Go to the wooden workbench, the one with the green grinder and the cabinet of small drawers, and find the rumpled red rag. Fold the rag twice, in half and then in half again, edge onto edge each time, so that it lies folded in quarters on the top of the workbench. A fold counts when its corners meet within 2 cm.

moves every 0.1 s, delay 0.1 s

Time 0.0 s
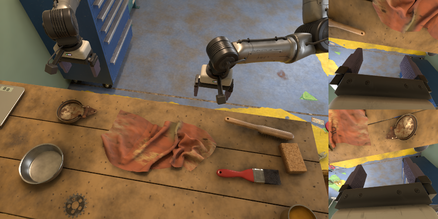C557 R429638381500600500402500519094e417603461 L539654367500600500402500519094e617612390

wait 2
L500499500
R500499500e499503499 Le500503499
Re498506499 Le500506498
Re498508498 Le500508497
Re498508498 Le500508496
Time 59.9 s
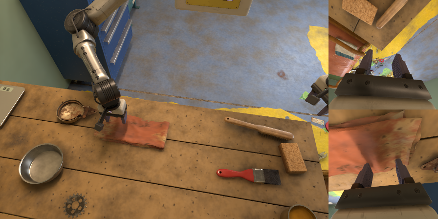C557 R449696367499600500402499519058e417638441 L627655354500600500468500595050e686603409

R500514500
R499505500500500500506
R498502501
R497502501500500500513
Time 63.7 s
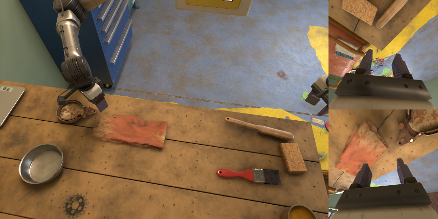C557 R433678372516599496438513578056e407627453 L627655353500600500468500595050e686603409

R500514483504531492492
R500513483504531491500
R500513483505531491492
R500514483507530491500
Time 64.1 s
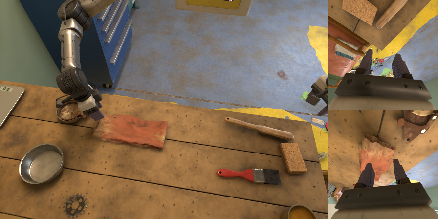C557 R433683365527596493481512597040e410633449 L627655353500600500468500595050e686603409

R500515483507529491494
R498518485507527492500
R497522488507523493500
R495523494504514495500
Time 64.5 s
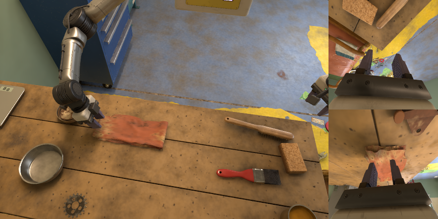C557 R432692358536593491523500597034e415638443 L627655353500600500468500595050e686603409

R494522499
R494518501
R495513501
R497506500
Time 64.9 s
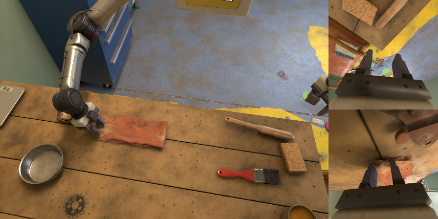C557 R431698358537592491525500597034e417641443 L627655354500600500468500595050e686603409

R498504501
hold
hold
R500504503500500501507
R501504505500500501514e497497503
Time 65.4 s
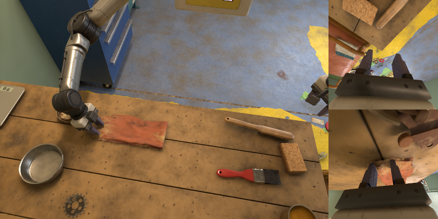C557 R430698358537593490525500597034e417641443 L627655353500600500468500595050e686603409

R501504506
R502504507501500500518
R503504507
R503504507500499500507
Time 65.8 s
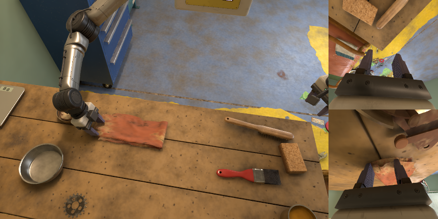C557 R430698359536593491525500597055e416639444 L627655353500600500468500595050e686603409

R503503506
R503503506
R502504505
hold
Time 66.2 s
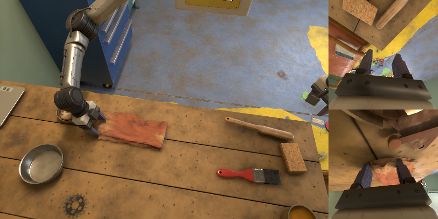C557 R431698361536593491524500597061e415639446 L627655353500600500468500595050e686603409

hold
R499496503
R496488504
R490482507
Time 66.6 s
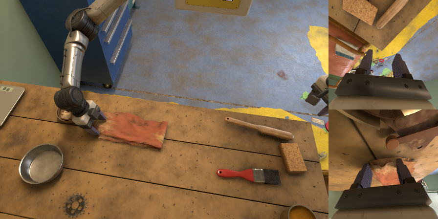C557 R431697362536593491524500597061e414638446 L627655353500600500468500595050e686603409

R484482512
R483487514
R488492513
R494496507
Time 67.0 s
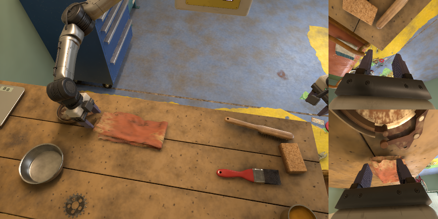C557 R425691367536593491524500597061e410635452 L627655354500600500468500595050e686603409

hold
hold
hold
R500502498500497505497
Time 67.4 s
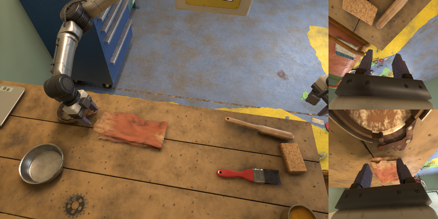C557 R424690368536593491524500597061e410634453 L627655353500600500468500595050e686603409

R501503496500493511500
R502504494500491514500
R501505494500491515500
R501505494501490516493
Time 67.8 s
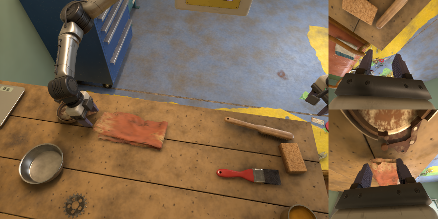C557 R424692366522597494515503599058e411634449 L627655353500600500468500595050e686603409

R501505494502490515491
R501510495502491513500
R500515497502493510500
R500518499501497506500
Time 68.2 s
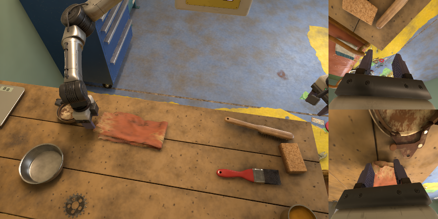C557 R424696364501600498499502600049e414635444 L627655353500600500468500595050e686603409

R500517499500499502500
R500511500
R500504500500500500504
R500503500
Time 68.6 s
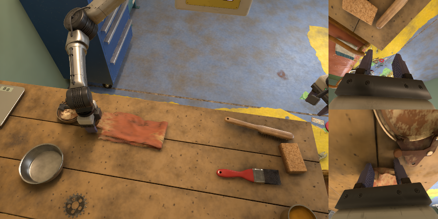C557 R424700363500600499498501600050e415637443 L627655353500600500468500595050e686603409

R501503499500500500507
R501503498
R501503498500500500509
R501503499
